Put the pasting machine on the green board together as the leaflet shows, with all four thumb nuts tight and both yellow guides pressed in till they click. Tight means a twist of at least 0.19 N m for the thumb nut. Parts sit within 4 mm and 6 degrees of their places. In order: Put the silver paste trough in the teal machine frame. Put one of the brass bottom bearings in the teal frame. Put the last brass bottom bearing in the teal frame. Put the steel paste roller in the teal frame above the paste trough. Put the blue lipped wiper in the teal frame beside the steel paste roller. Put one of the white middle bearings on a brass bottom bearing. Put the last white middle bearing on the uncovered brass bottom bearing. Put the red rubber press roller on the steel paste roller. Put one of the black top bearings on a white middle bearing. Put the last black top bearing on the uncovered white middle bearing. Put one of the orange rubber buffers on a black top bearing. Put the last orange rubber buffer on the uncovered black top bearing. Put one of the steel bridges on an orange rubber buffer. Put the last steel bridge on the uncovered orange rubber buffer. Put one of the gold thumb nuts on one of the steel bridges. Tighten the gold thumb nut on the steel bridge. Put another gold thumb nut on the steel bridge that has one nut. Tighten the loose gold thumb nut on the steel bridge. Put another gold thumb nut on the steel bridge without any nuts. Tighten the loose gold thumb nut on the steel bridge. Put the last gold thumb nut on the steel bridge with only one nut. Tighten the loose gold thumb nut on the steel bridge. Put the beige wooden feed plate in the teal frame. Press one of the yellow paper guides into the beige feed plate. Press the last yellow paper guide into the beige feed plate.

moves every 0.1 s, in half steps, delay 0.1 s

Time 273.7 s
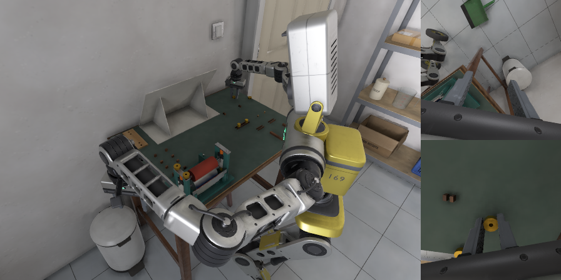C540 R540693583500600501408500538022e592627536 L450648354500600500401500512061e507608311

R481472408498450500500e542490498
R478470399498446500500e534490498
R479470391498442500500e526494499
R477470389498440500500e516494498
R477470389498440500500
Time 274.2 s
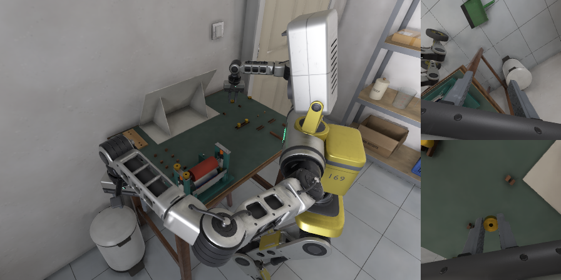C540 R535685556499600501401500490022e604625536 L450648354500600500401500512061e507608311

R478470387498440500500
R478470387498438500500
R478468387498438498500
R475470389498440498500
R475470389498440500500
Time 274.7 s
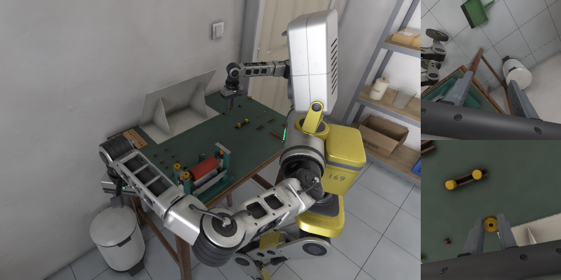C540 R529676526499600501422500438022e602623536 L450648354500600500401500512061e507608311

R478470387498440500500e450476497
R480470387500440500500e441468492
R477468389500440500500e431466487
R477470389498440500500e427466482
R477470389498440500500
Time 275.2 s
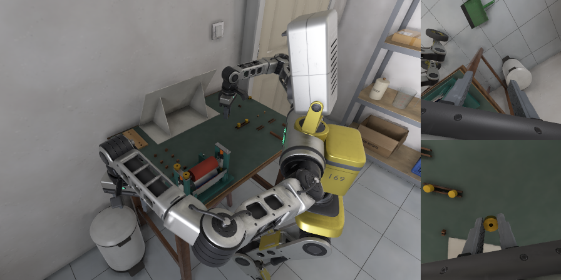C540 R524669499499600501462501408022e587616534 L450648354500600500401500512061e507608311

R477470389498440500500
R477470389498440500500
R477470389498440500500
R477470391500442500500e417468445
R480474399500446502500e428470442
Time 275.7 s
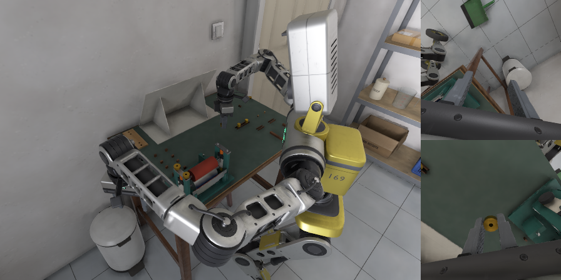C540 R518661468499600500518500402022e564608524 L450648354500600500401500512061e507608311

R483476410498452502500e439480445
R486480426498460500500e449486448
R487482434498464500500e457490453
R486484438500466500500e461490454
R488488442500468500500e465492454
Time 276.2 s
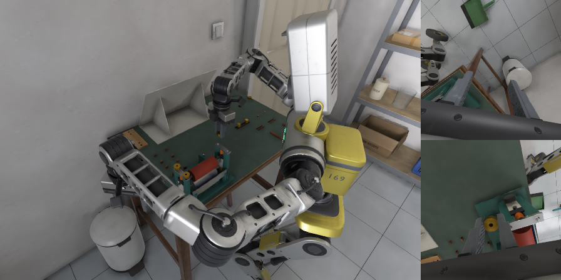C540 R513654443499600499561500420022e548602509 L450648354500600500401500512061e507608311

R491498453500476500500
R493508467498484502500
R497508486498492502500
hold
R500500500
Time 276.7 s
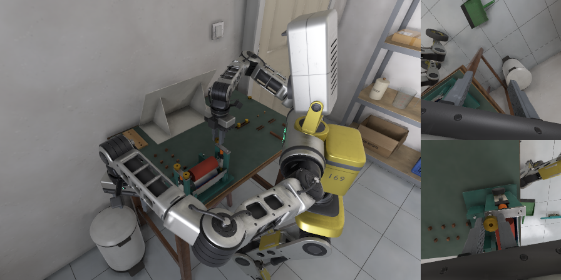C540 R511654434499600499573500432022e541602501 L450648354500600500401500512061e507608311

hold
hold
R500506502502500498500
R500512502
R500514502
R500510502
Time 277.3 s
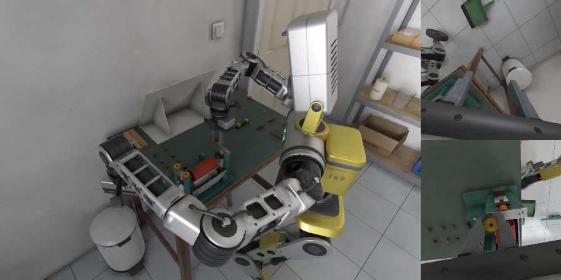C540 R511656435500600500573500432022e541602501 L450648354500600500401500512061e507608311

R500508502
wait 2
R500506500
R500504500
R500504498
R502504498
hold
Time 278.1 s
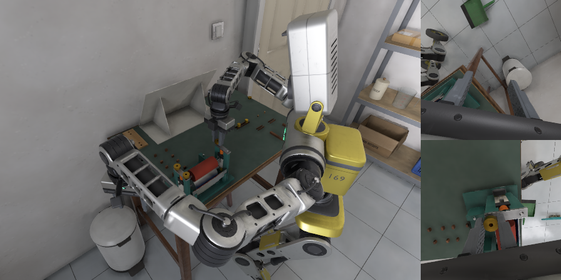C540 R511656435500600500573500432022e540603501 L450648354500600500401500512061e507608311

R504504500
R504504502
R504504504
R500504504
hold
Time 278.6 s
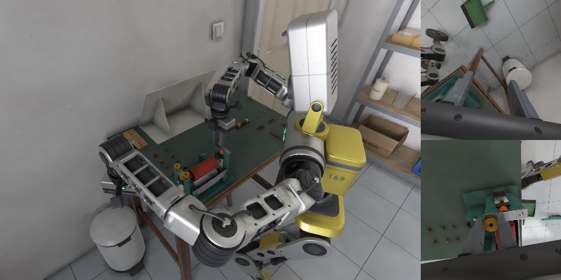C540 R512656435500600500573500432022e541603501 L450648354500600500401500512061e507608311

R496500502
R494500499
hold
R494500497
R496502498
R498502498
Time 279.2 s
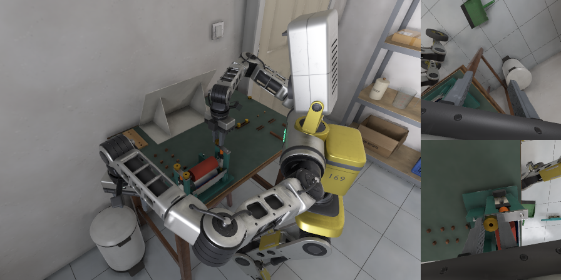C540 R512657435500600500573500432022e540603501 L450648354499600500401499512061e507608311

hold
R498504500
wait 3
R498504498500548500500e504486496
R498504498500596500500
R498504498500614500500e509474495
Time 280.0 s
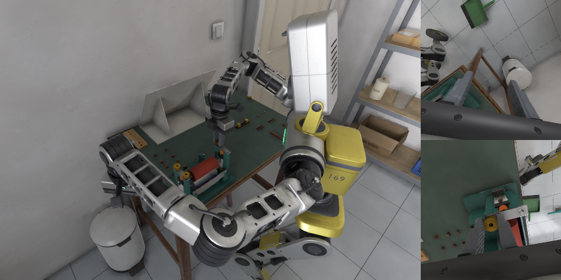C540 R512657435500600500555500416022e541602501 L450648354500600500401500512061e507608311

R498504498500616500500
R498504498500616500500e509472491
R498504498500616500500
R498504498502616500500e509472489
R498504498500616500500
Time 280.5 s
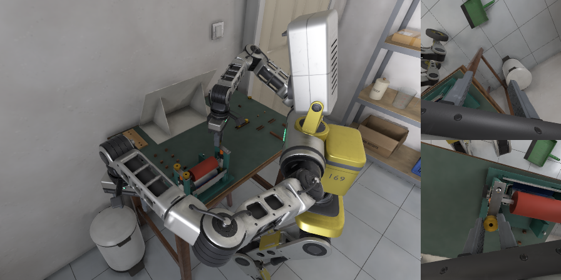C540 R512657434500600500453500412022e543595499 L450648354500600500401500512061e507608311

R498504498500616500500e510468485
R498504500500616500500
R498504500500616500500e512468481
R498504500500616500500
R498504500500616500500e512468477
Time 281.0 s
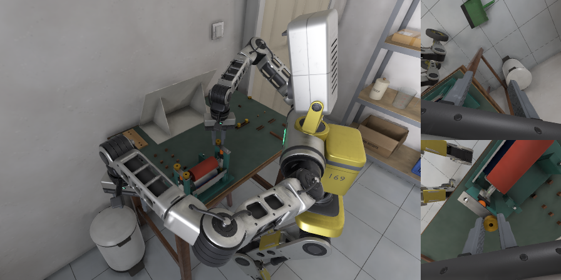C540 R511657434500600500401500488022e546587496 L450648354500600500401500512061e507608311

R498504500500614500500
R498504500500614500500e515466473
R498504500500616498500
R498504500500616500500e517466468
R498504500500616500500
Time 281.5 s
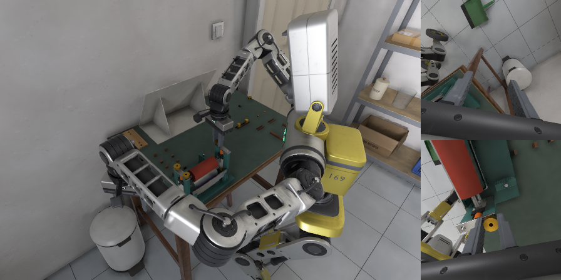C540 R511657434500600500450500587022e550578490 L450648354500600500401500512061e507608311

R498504500500616500500e510482481
R498504500500616500500e503494494
R498504500500616500500e500502500
R498504500500616500500e498504502
R498504500500616500500e498502502
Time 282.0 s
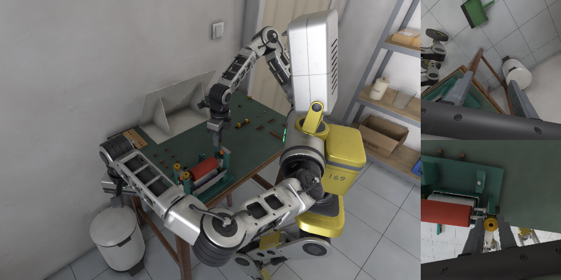C540 R511657435500600500552500585022e553574486 L450648354500600500401500512061e507608311

R498504500500616500500e500498498
R498504500500616500500e500498496
R498504500500606500500
R498504500500568500500
R498504500500526500515
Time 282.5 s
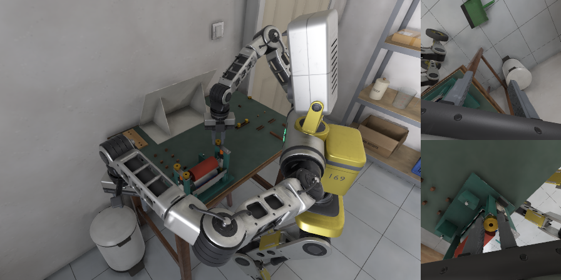C540 R511657435500600500600500502022e554573485 L450648354500600500401500512061e507608311

R498504500500506500509
hold
hold
hold
hold
R500500500500452500500
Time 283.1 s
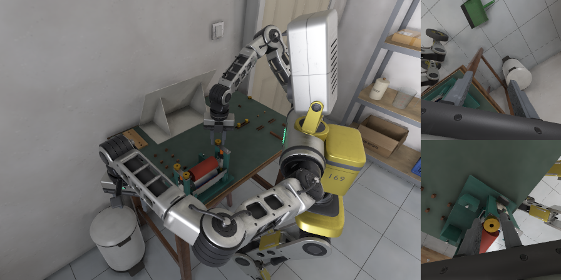C540 R511657435500600500600500497031e554572484 L450648354500600500401500512061e507608311

R500500500500404500500
R498500500500388500500e481534532
R498500500500388500500
R500500498500388500500e483532524
R500500500500388500500
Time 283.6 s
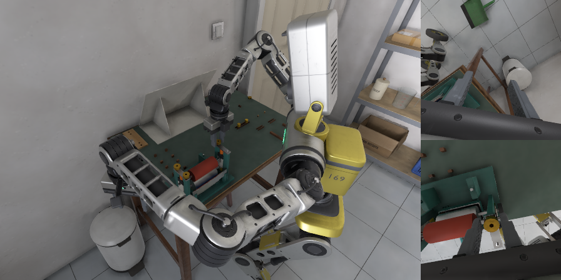C540 R511657435500600500567500574031e550579491 L450648354500600500401500512061e507608311

R500500500500386500500e484530520
R500500500500386500500
R500500500500388500500
R500500500500388500500e489530513
R500500500500388500500
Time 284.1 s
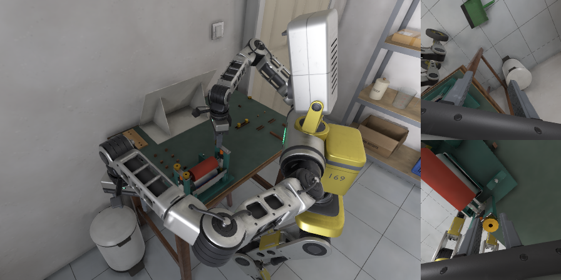C540 R511657435500600500478500598031e546588497 L450648354500600500401500512061e507608311

R502500498500388500500e489526509
R500500500500386500500
R500500500500386500500
R500502500500388500500e491524507
R500500500500388500500
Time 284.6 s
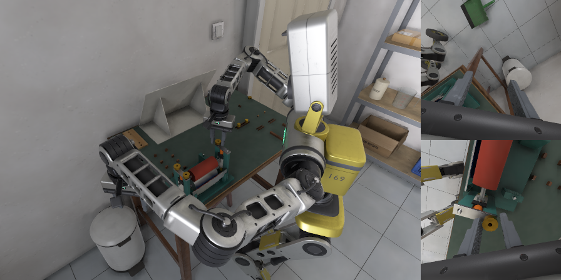C540 R511657435500600500402500519031e543596500 L450648354500600500401500512061e507608311

R500500498500386500500
R500500500500386500500e492522503
R500500500500388500500
R500500500500388500500
R500500500500388500500e494522503
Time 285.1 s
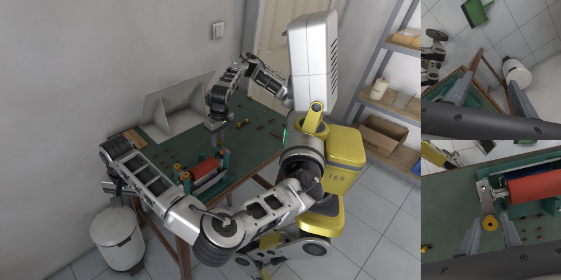C540 R511657435500600500435500424031e540603501 L450648354500600500401500512061e507608311

R500500498500386500500
R500500498500386500500e494518501
R500500500500388500500
R500500500500388500500
R500500500500394500500e496516502
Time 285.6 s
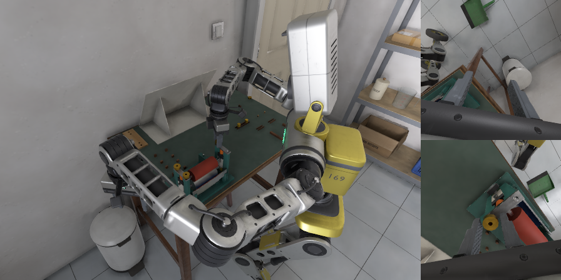C540 R511657435500600500524500403031e538609501 L450648354500600500401500512061e507608311

R500500500500434500500
R500500500500476500487
hold
hold
hold
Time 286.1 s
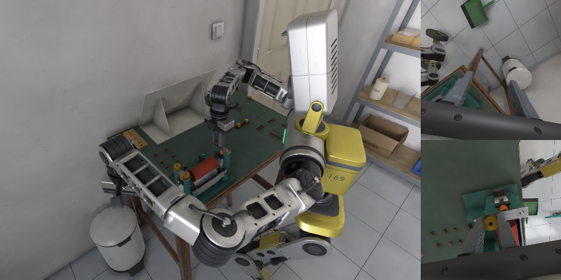C540 R511657434500600501569500427023e538611501 L450648354500600500401500512061e507608311

hold
R500500500500500500493
R500500500500500500504
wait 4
R500500500500546500500
R500500500500594500500e506482501
R500500500500612500500
R500500500500612500500
R500500498500614500500e506478499
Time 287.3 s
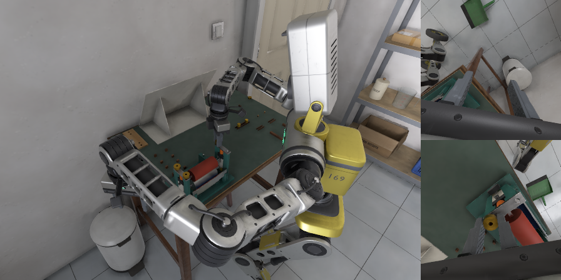C540 R511657435500600500521500402022e538608501 L450648354500600500401500512061e507608311

R500500498500614500500
R500500498500614500500e508476499
R500500498500612500500
R500500496500612500500e508476497
R498500496500614500500
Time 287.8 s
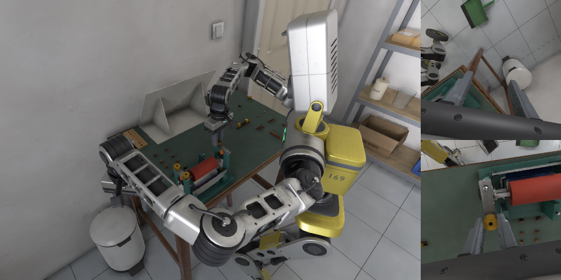C540 R511657435500600500432500427022e540603501 L450648354500600500401500512061e507608311

R498502496500614500500e509474495
R498502496500612502500
R498502496500612502500e509472491
R496502496500614500500
R496502496500614500500e511472489
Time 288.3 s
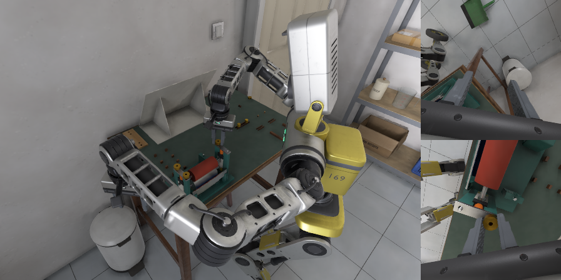C540 R511657435500600500403500523022e543595499 L450648354500600500401500512061e507608311

R496502496500612502500
R496502498500612502500e511470487
R496502498500614502500
R496502498500614502500e514466481
R496502498500612502500
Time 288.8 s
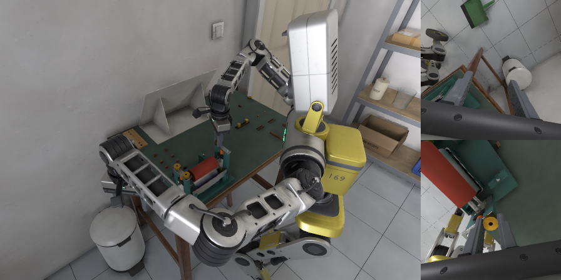C540 R512657435500600500483500598022e546588496 L450648354499600500401499512061e507608311

R496502498500612502500
R496502500500614500500e515466473
R496502500502614500500
R496502500502612500500
R496502500500612500500e517466468
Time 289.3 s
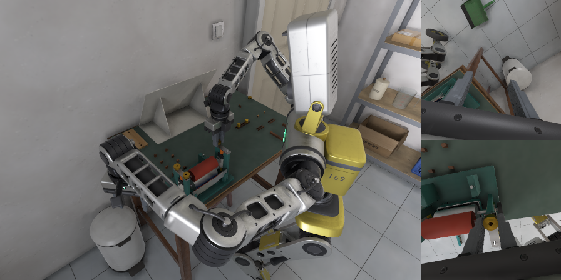C540 R512657434500600500577500563022e550579490 L450648354500600500401500512061e507608311

R496502500500606500500
R498502502502568500500
R498502502502524500514
R498500502500504500509
R498500500
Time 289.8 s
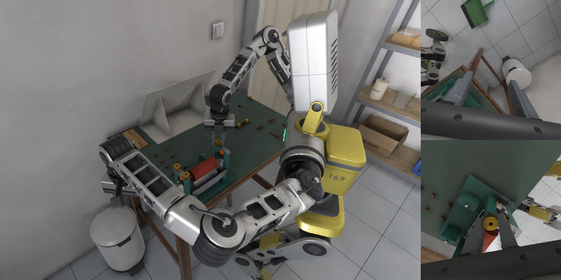C540 R511657434500600500600500497036e554573485 L450648354500600500401500512061e507608311

hold
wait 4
R502500500
hold
hold
hold
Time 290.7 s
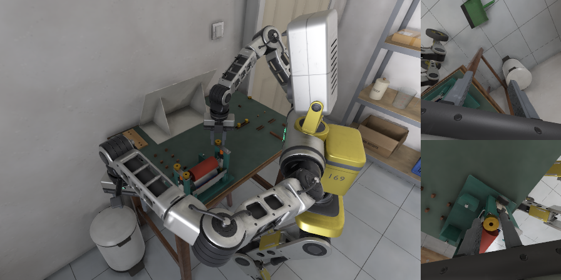C540 R511657434500600500600500497031e554573485 L450648354500600500401500512061e507608311

R500500500500452500500
R500500500500406500500e485526527
R500502500500388500500
R500502498500388500500
R500500500500386500500e483532524
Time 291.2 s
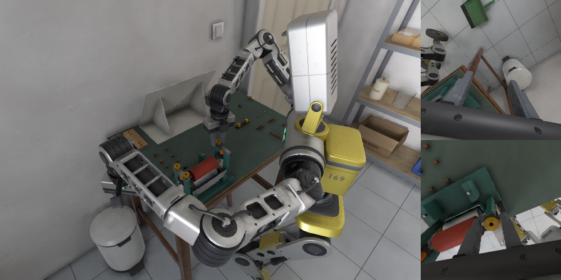C540 R511657434500600500587500550031e551578489 L450648354500600500401500512061e507608311

R500500500500386500500
R500500500500388500500
R500502500500388500500e486530519
R500500500500388500500
R500500500500386500500
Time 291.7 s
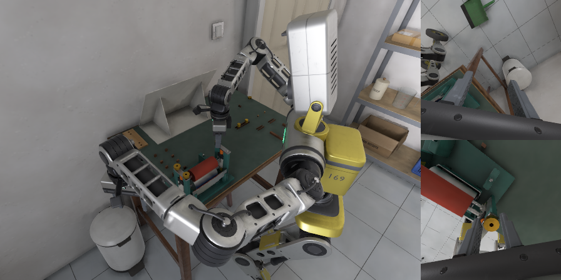C540 R511657434500600500489500599031e546587496 L450648354500600500401500512061e507608311

R500500500500386500500e489530513
R500500500500388500500
R500500498500388500500e489526509
R500502500500388500500
R500502500500386500500e491524507
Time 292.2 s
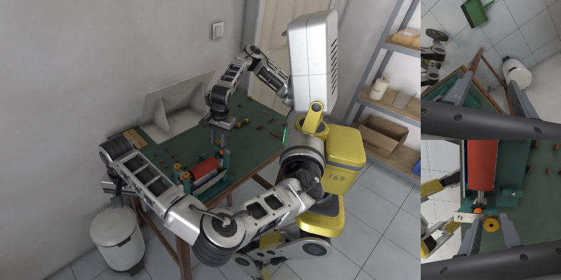C540 R511657434500600500408500539031e543595499 L450648354500600500401500512061e507608311

R500500500500386500500
R500498500500388500500
R500500500500388500500e492522503
R500502500500386500500
R500500500500386500500
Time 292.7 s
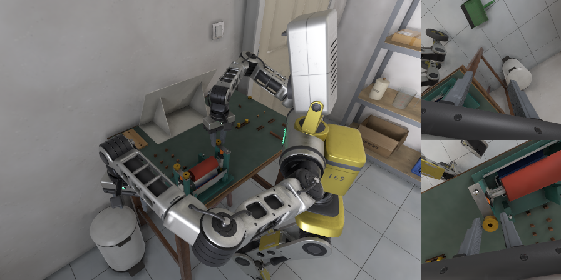C540 R511657434500600500421500439031e540602501 L450648354500600500401500512061e507608311

R500500500500388500500e494520501
R500500500500388500500
R500500500500386500500
R500500500500386500500e494518501
R500500500500388500500
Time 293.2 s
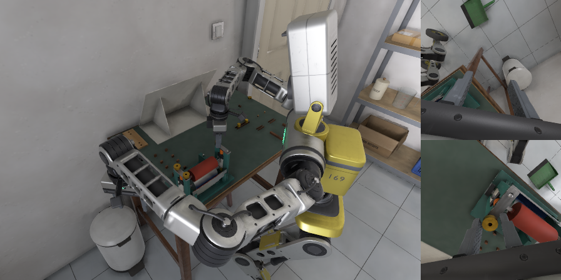C540 R511657434501600500514500401031e538608501 L450648354500600500401500512061e507608311

R502500500500396500500
R500502500500434500500e498508500
R500500500500476500487
R500500500500496500500
hold
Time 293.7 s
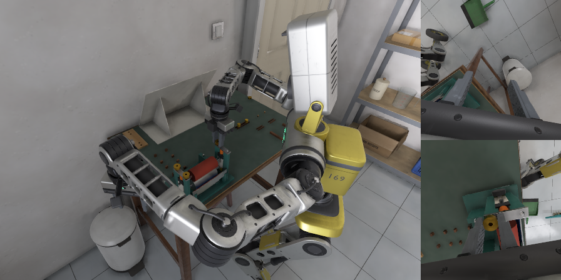C540 R511657435500600501569500427023e537611501 L450648354500600500401500512061e507608311

hold
R500500498498500500493
R500500498498500500504
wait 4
R500500498500548500500
R500500498500594500500
R500500498498612500500e508480503
R500500498500614500500
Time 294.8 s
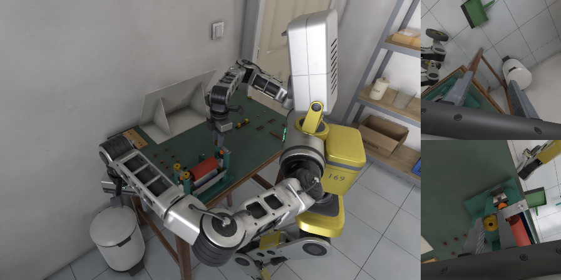C540 R511657435500600501541500409022e538610501 L450648354500600500401500512061e507608311

R500500498500614500500
R500500498500614500500e508476499
R500500498500614500500
R500500498500614500500
R500500498500614500500e508474497
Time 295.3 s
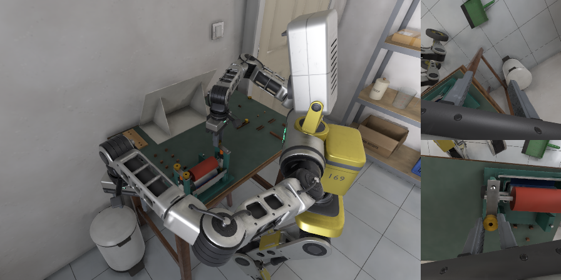C540 R511657435501600500440500420022e540604501 L450648354500600500401500512061e507608311

R500500496500614500500
R500500496500614500500
R500500496500614500500e509474493
R500500496500612500500
R498500496500612500500e511470491
